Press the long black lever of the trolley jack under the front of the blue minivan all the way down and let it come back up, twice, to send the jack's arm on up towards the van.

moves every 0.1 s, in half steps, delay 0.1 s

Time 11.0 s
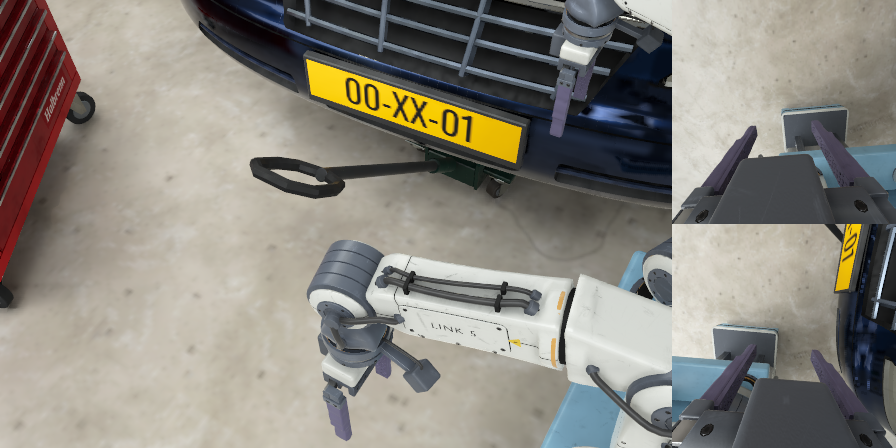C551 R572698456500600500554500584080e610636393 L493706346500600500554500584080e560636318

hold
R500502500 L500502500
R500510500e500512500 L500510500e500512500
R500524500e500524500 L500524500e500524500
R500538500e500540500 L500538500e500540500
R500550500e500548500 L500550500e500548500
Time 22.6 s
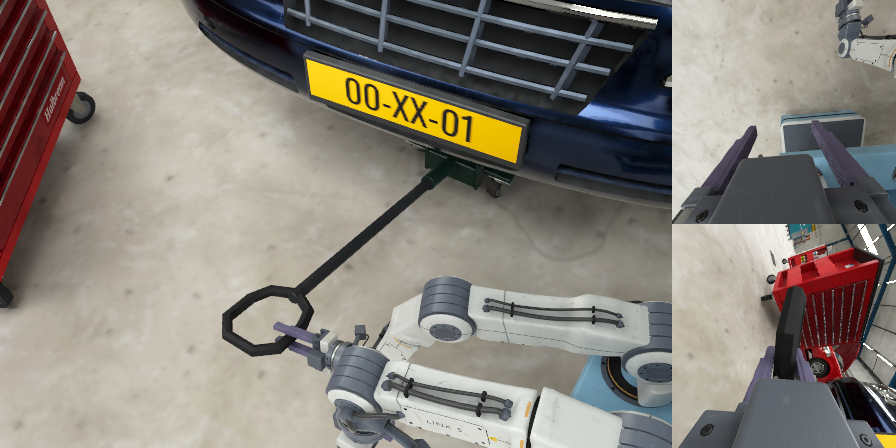C551 R442840452415519549501408539026e526764413 L493756346500600500554500584080e560686318

R530378537486500508500
R532380541487500510500
R534380545487500510500
R537380548487500510500
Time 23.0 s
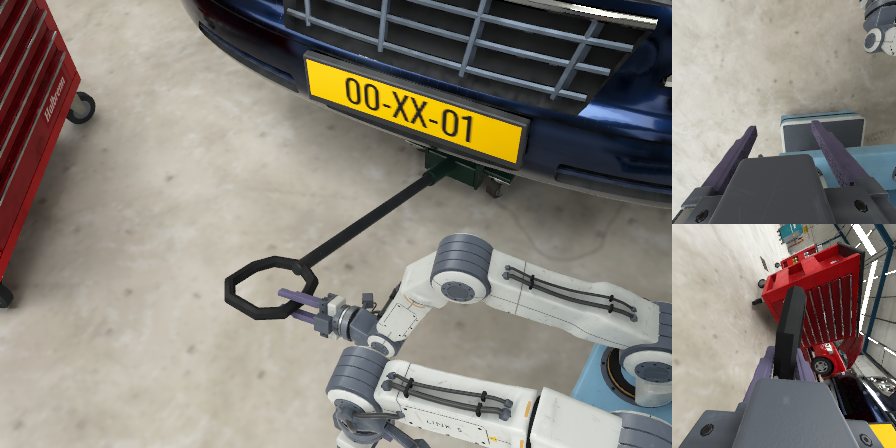C551 R447819459414519547506412547026e532743419 L493756346500600500554500584080e560686318

R538380551487502510500
R540382555487502510500
R541384557487502510500
R544384560487500510500
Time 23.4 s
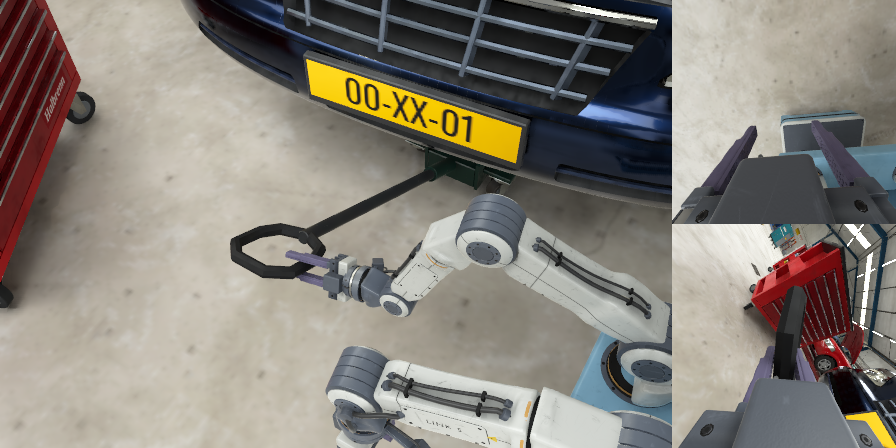C551 R453798468413518546511417554026e542726423 L493756346500600500554500584080e560686318

R546386563485500511500
R546388565485500511500
R546394565487502510500
R541410559489502509500
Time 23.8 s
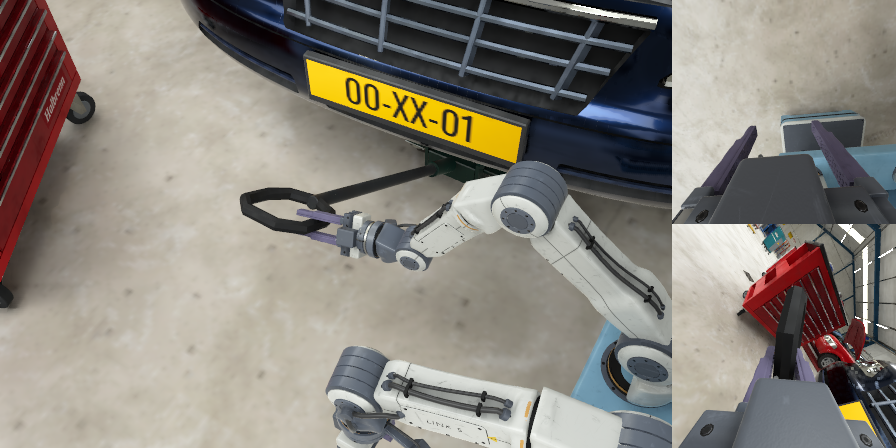C551 R460779478412517543515423562026e555712427 L493756346500600500554500584080e560686318

R532432547492502508500
R520460528
hold
hold
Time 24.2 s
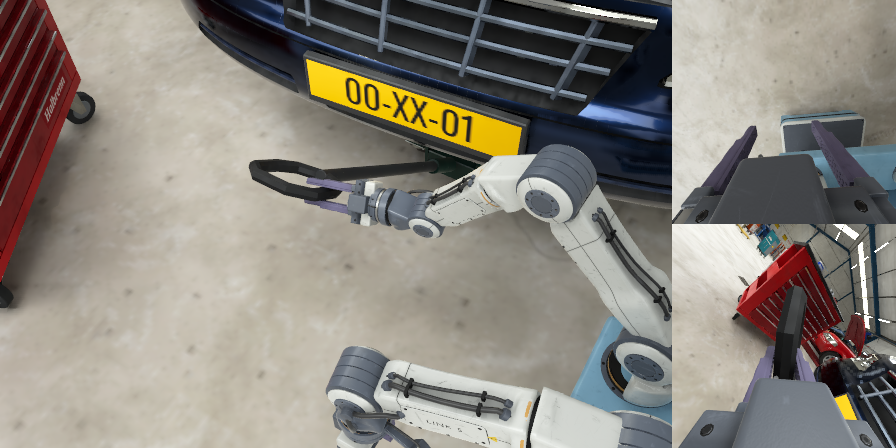C551 R465768486411516543518427566026e564705428 L493756346500600500554500584080e560686318

hold
hold
R491518489504500498500
R483538475506500498500
R468570455510500494500
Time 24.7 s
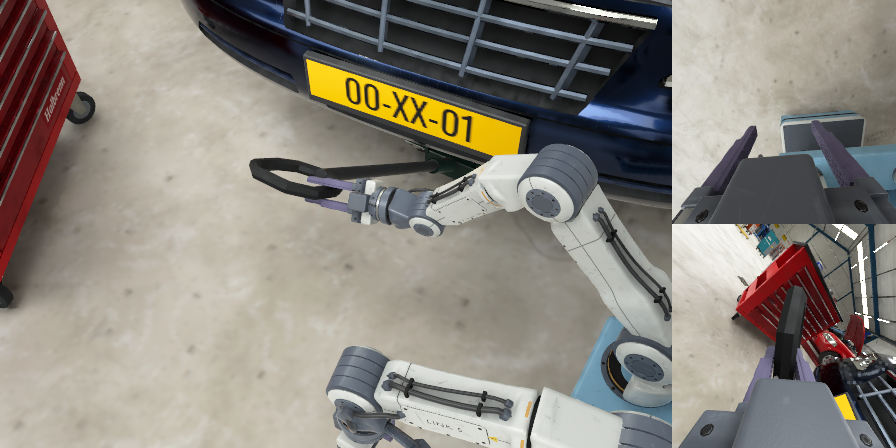C551 R465768485411516543518426565026e564705428 L493756346500600500554500584080e560686318

R459594441512500493500
R452612431515500489500
R452620431515500489500
R455622432514498488500
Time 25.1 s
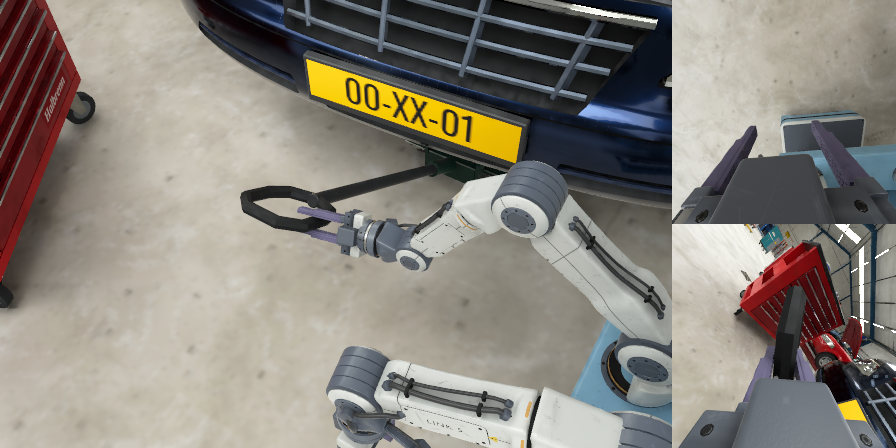C551 R459782476412516545516421559026e555712427 L493756346500600500554500584080e560686318

R456626434514498488500
R459628437514498488500
R460632439514498488500
R463632442514498486500
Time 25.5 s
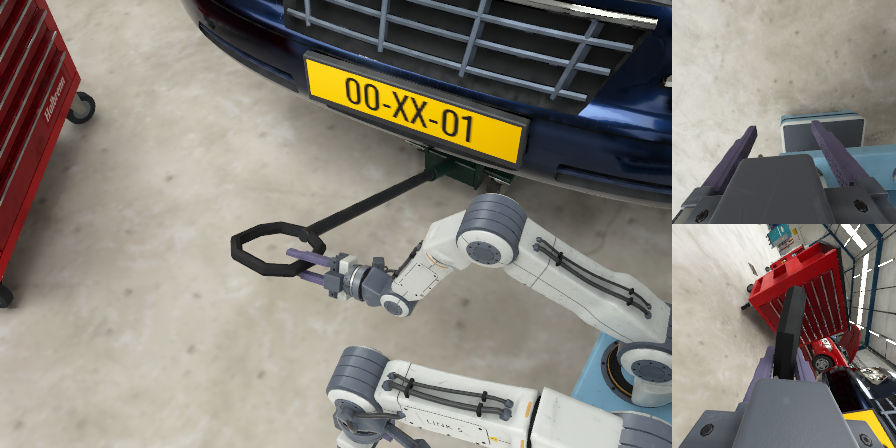C551 R452802466413517547512415552026e542725423 L493756346500600500554500584080e560686318

R464634444514500486500
R465636447514500486500
R468638448514500486500
R469638452514498488500
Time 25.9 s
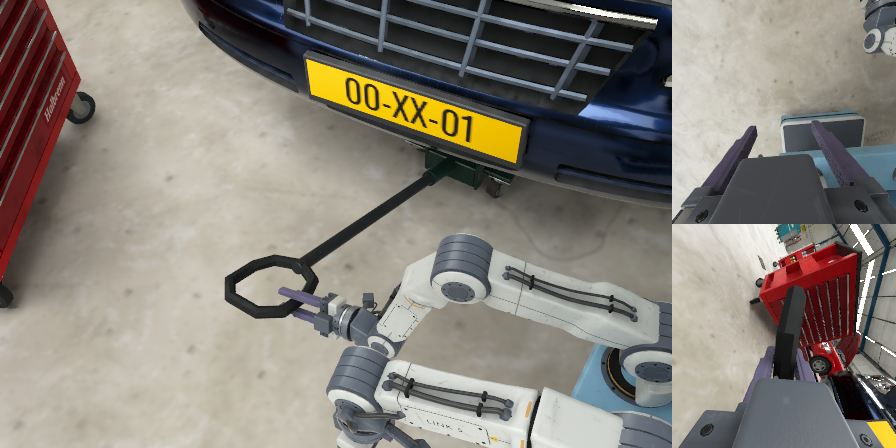C551 R446823457414518549506410544026e532743419 L493756346500600500554500584080e560686318

R473640455514498488500
R474640459514498488500
R478642462513498488500
R478642463513498488500
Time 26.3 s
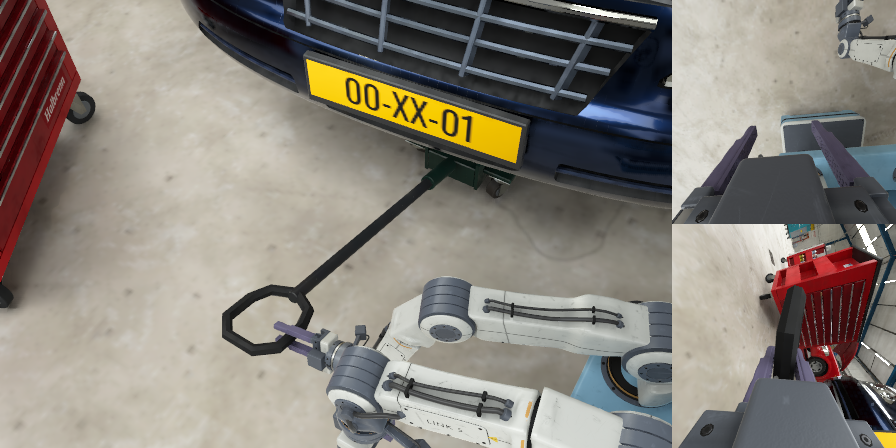C551 R441845450416519550501407536026e526764413 L493756346500600500554500584080e560686318

R482642466512498487500
R487622473511498489500
R491596478507498491500
R498560484504498494500
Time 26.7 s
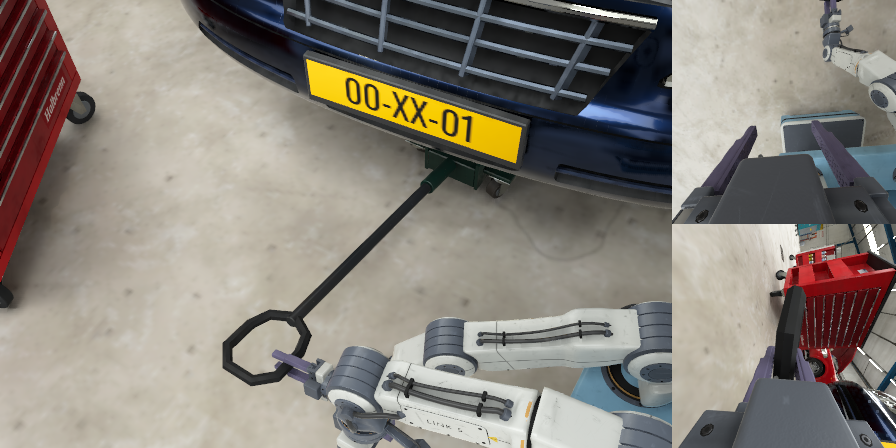C551 R438866446417519552496404528026e528789408 L493756346500600500554500584080e560686318

R500534489
hold
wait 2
R505498496497498497500
R508474499496498500500
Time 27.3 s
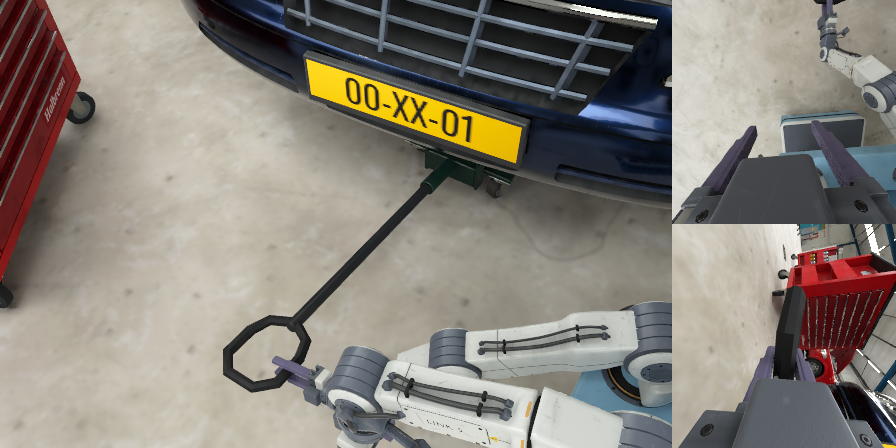C551 R437869445417519552495404527026e530796407 L493756346500600500554500584080e560686318

R512432508491498504500
R517402515487498505500
R522382521485500506500
R523376525486500508500
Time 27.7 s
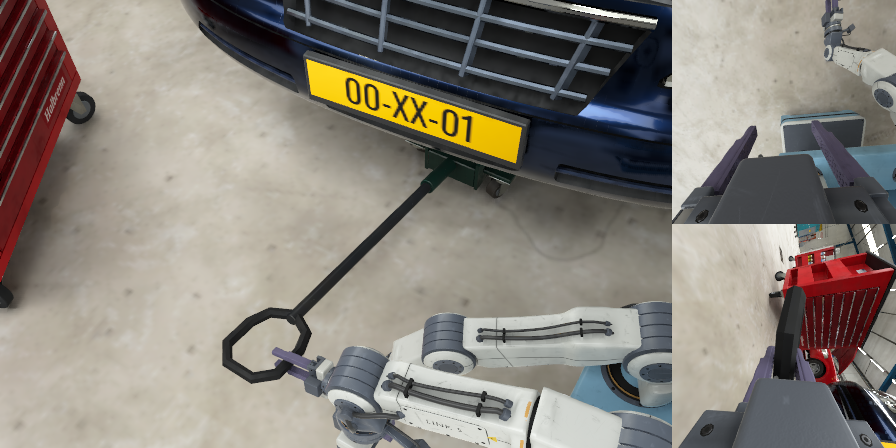C551 R439859447416519551497405531026e527783409 L493756346500600500554500584080e560686318

R525376529486500508500
R526376532486500508500
R528376536486500508500
R529378540486500508500
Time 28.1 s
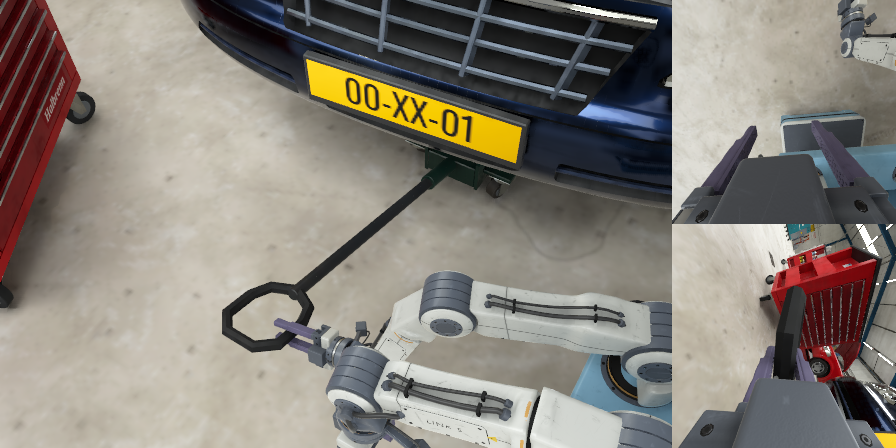C551 R442837452415519549502408540026e527759415 L493756346500600500554500584080e560686318

R533378543487500510500
R534378546487500510500
R536380550487500510500
R537382552487502510500
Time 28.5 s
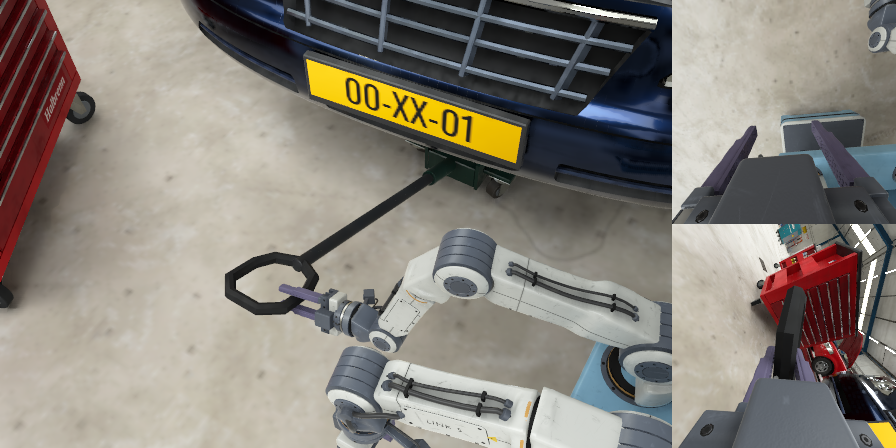C551 R448816459414519547507412548026e534738420 L493756346500600500554500584080e560686318

R540384555487502510500
R541384559487502510500
R543384562485500511500
R544386564485500511500
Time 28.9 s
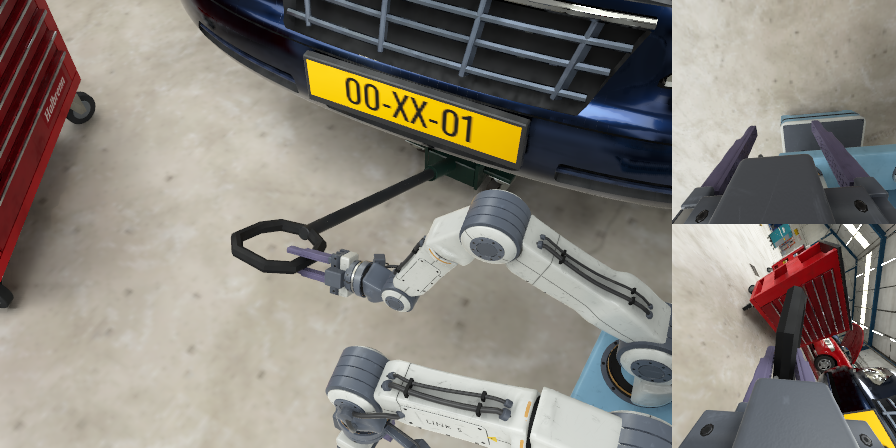C551 R454796469413518545512417555026e545722424 L493756346500600500554500584080e560686318

R545388568485500511500
R545394568487502510500
R540410559489502509500
R532432547492502508500
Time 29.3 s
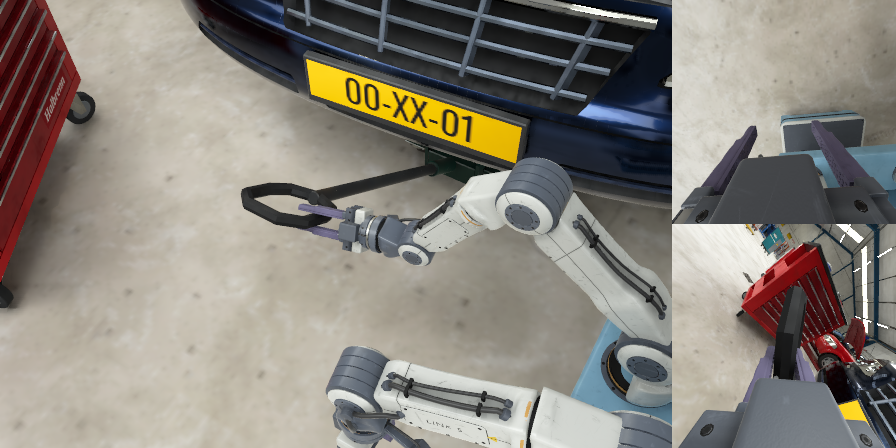C551 R461776480411517543516424563026e558709427 L493756346500600500554500584080e560686318

R518460529
hold
hold
hold
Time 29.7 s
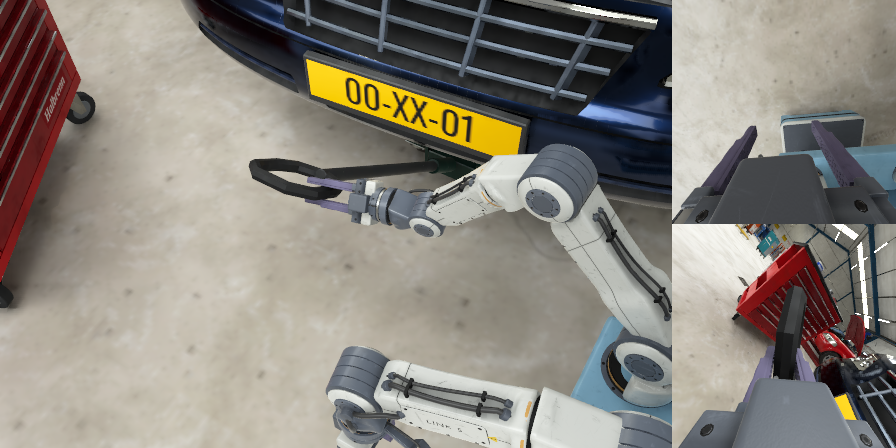C551 R466767486411516543518427566026e564705428 L493756346500600500554500584080e560686318

hold
R498502501500500500540
R498502501500500500540
R498502501500502500540
R500500500503502501518
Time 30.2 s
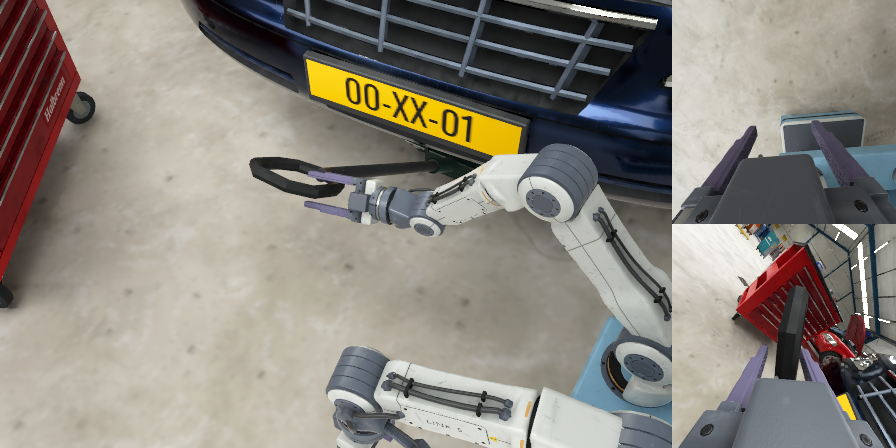C551 R465768486411516543518427566062e564705428 L493756346500600500554500584080e560686318

hold
R502500499500500500500
R511498495
R531494485
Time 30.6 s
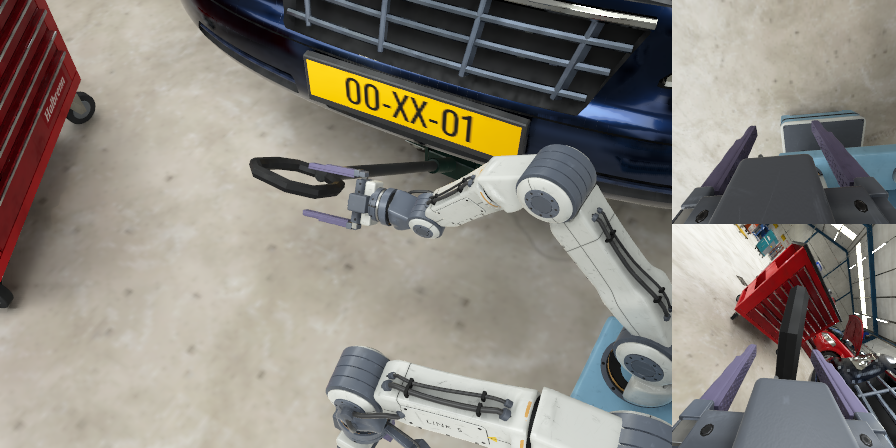C551 R465768486411516544519426565080e564705428 L493756346500600500554500584080e560686318

R560488471
R588482457
R606480448
R613480443
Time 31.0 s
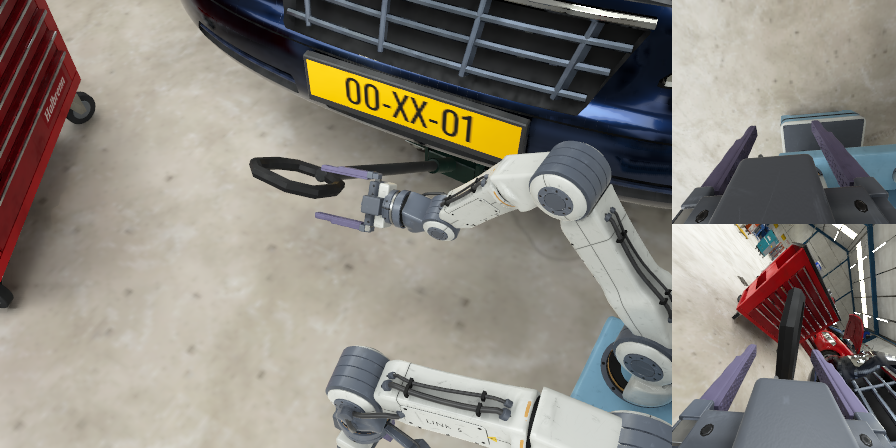C551 R474766482411516544519427565080e569701425 L493756346500600500554500584080e560686318

R606482448
R593484453
R568488466
R539492480
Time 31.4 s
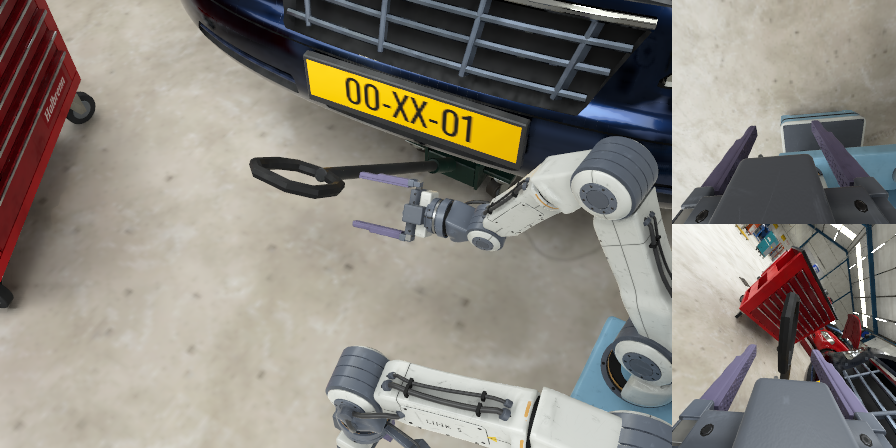C551 R492763473411516544519427565080e581693418 L493756346500600500554500584080e560686318

R516498491
hold
hold
hold
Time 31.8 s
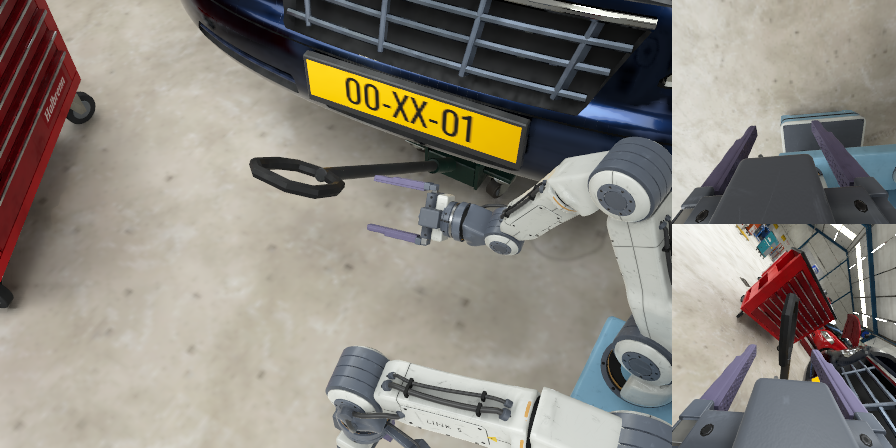C551 R497762471411516543519427565080e585691416 L493756346500600500554500584080e560686318

hold
hold
hold
hold
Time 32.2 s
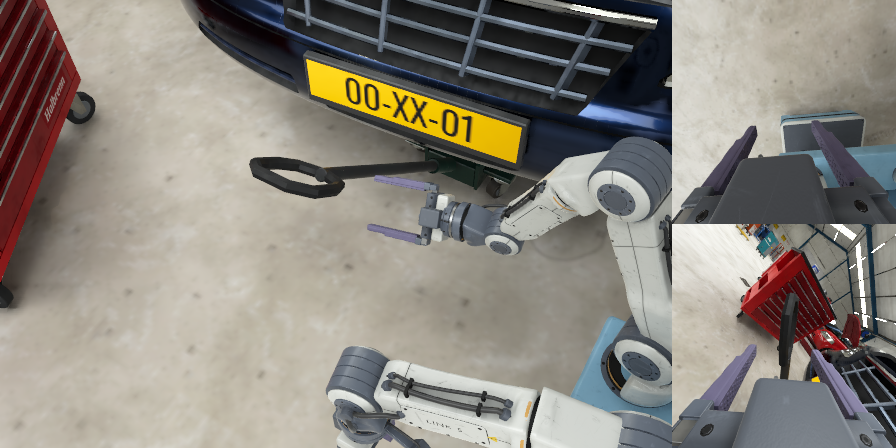C551 R497762471411516543519427565080e585691416 L493756346500600500554500584080e560686318

hold
hold
hold
hold
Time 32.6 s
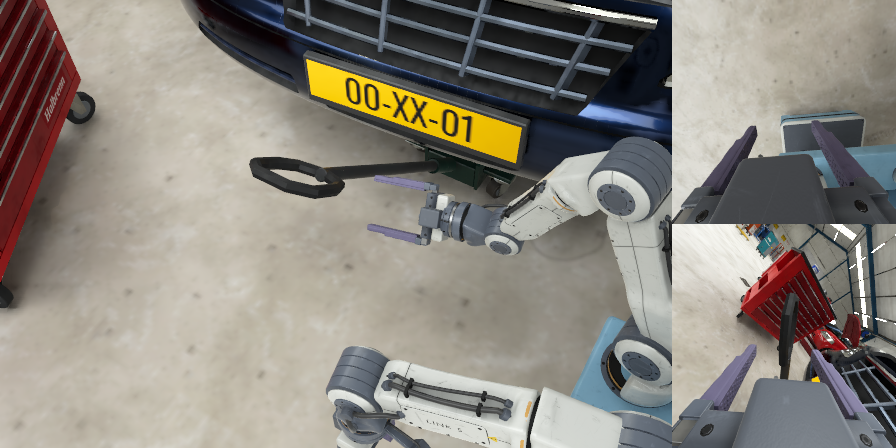C551 R497762471411516543519427565080e585691416 L493756346500600500554500584080e560686318

done
